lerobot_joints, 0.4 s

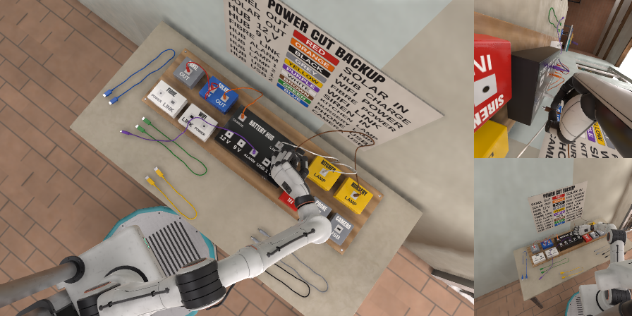R joints 11 54 75 -75 -91 6, 805 118 120, 73 54 -41, -58 81 3, 0, tips 24 53 154, 26 79 158, 9 63 90, -14 61 81, -31 58 74. Torso joints 487. Base. Camera 529 49 1277, 7 13 -99, 86 -51 0
{"j1.pos": 11.1, "j2.pos": 54.5, "j3.pos": 74.7, "j4.pos": -74.9, "j5.pos": -91.2, "j6.pos": 6.4, "grip.pos": 0, "thumb_x.pos": 24.1, "thumb_y.pos": 53.3, "thumb_z.pos": 154.1, "index_x.pos": 26.1, "index_y.pos": 79.1, "index_z.pos": 157.6, "middle_x.pos": 9.0, "middle_y.pos": 63.3, "middle_z.pos": 90.5, "ring_x.pos": -14.1, "ring_y.pos": 60.8, "ring_z.pos": 81.0, "little_x.pos": -30.8, "little_y.pos": 58.5, "little_z.pos": 73.8, "t1.pos": 487.2, "forward.pos": 0.0, "left.pos": 0.0, "turn_left.pos": 0.0}

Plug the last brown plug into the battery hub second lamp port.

{"j1.pos": 11.0, "j2.pos": 55.0, "j3.pos": 75.0, "j4.pos": -75.0, "j5.pos": -90.6, "j6.pos": 4.9, "grip.pos": 0, "thumb_x.pos": 24.4, "thumb_y.pos": 57.3, "thumb_z.pos": 152.2, "index_x.pos": 25.9, "index_y.pos": 76.1, "index_z.pos": 156.4, "middle_x.pos": 9.0, "middle_y.pos": 63.3, "middle_z.pos": 90.6, "ring_x.pos": -14.2, "ring_y.pos": 60.8, "ring_z.pos": 80.6, "little_x.pos": -30.2, "little_y.pos": 58.5, "little_z.pos": 74.2, "t1.pos": 487.2, "forward.pos": 0.0, "left.pos": 0.0, "turn_left.pos": 0.0}
